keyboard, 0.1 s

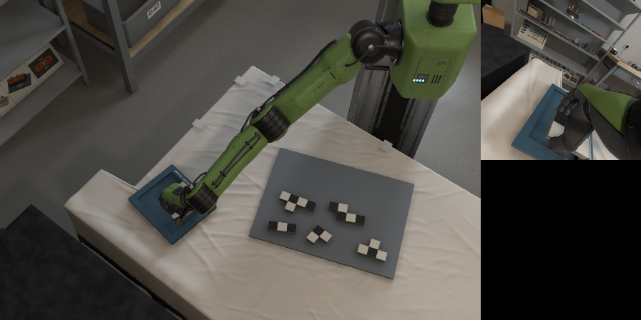R -222 1684 836, -7 100 -6, -68 -1 73, 50, tips 15 12 124, 23 77 125, 6 77 125, -10 43 56. Base. Camera 1753, -1 86 52, 100 1 0

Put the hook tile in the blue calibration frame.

> f5 x15
